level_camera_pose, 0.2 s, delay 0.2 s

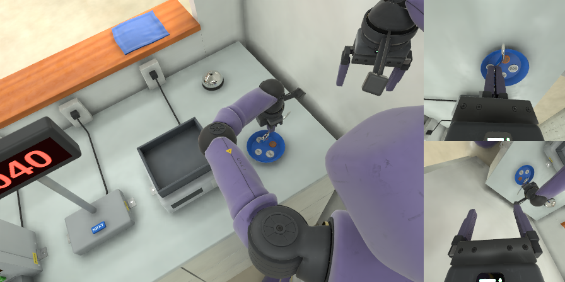R 203 409 347, 0 100 0, -96 0 28, 68. L 65 761 499, 1 100 5, 37 4 -93, 2. Camera 827, -13 85 52, 99 15 0
R551602337500600500404500528068 L516690375501600505537504407002

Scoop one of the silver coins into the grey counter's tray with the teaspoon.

L516691375503600504539503408000
